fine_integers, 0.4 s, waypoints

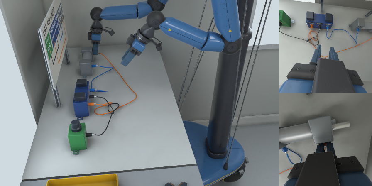R 611 -169 53, 15 2 -99, 13 -99 0, 13. L 400 215 206, 59 0 -81, 0 -100 0, 30. Base. Camera 279 1313 810, 5 -82 -58, -100 -4 -3
61083,-16946,5296,-31133,-2076,-2402,1254,39951,21487,20613,29851,-50,9726,2953,0,0,0

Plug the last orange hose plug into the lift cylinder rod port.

60953,-16987,5250,-31109,-2067,-2637,667,40201,21512,20512,29861,-49,9686,2953,45,4,6
